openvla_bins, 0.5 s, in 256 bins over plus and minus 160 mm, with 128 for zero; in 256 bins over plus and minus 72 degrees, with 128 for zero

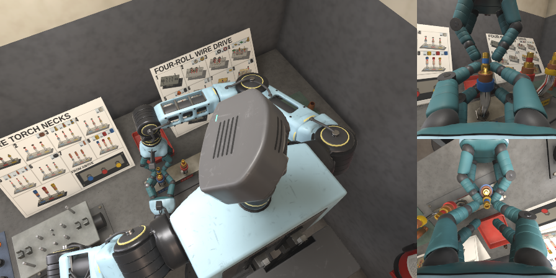R -166 81 1021, 1 59 81, -100 9 -5, 22, tips 18 -19 131, 19 19 131, -19 19 131, -19 -19 131. L -162 120 1044, -11 -95 30, 99 -11 4, 12, tips 19 12 131, 19 -16 131, -19 -7 130, -19 5 130. Base. Camera 1079, -2 -50 -86

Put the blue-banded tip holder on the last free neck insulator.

128 128 128 128 128 128 50 128 128 128 128 128 128 128 128 128 128 128 128 128 128 128 128 128 128 0 128 128 128 128 128 128 128 128 128 128 128 128 128 128 128
